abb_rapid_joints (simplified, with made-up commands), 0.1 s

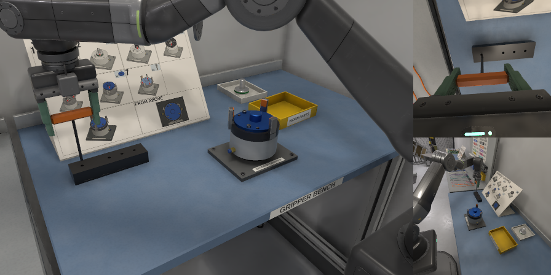R joints -46 62 28 0 90 47, 607 474 136, 0 0 -100, -2 -100 0, 79. Torso joints 438. Base. Camera -38 579 459, 72 -48 -51, -55 -84 1
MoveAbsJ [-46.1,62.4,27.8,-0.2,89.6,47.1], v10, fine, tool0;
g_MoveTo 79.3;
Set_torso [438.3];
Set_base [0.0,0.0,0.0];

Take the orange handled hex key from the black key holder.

MoveAbsJ [-45.9,61.4,28.4,-0.2,90.0,50.8], v40, fine, tool0;
g_MoveTo 69.5;
Set_base [-0.2,-0.2,0.0];
